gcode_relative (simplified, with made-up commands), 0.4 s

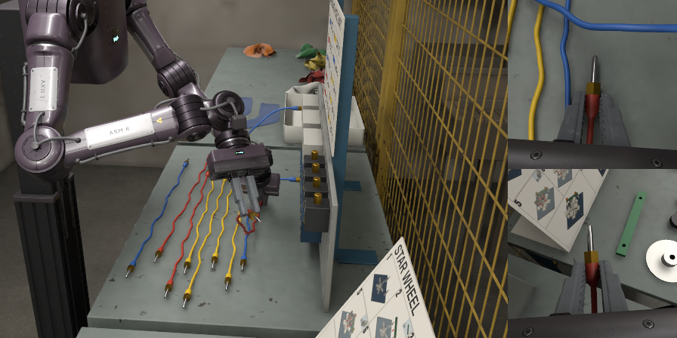R 492 -454 254, 29 -65 -71, -91 -41 0, 14. L 498 35 16, 4 55 -84, 100 -8 0, 14. Base. Camera 546 -1401 771, -4 91 -42, 100 6 2

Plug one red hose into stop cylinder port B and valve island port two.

T1 G91 G1 X2.1 Y29.2 Z7.9 A0.4 B-0.2 C1.0 S0.3
T2 G91 G1 X-1.3 Y-8.9 Z24.0 A0.1 B0.1 C-0.4 S0.2
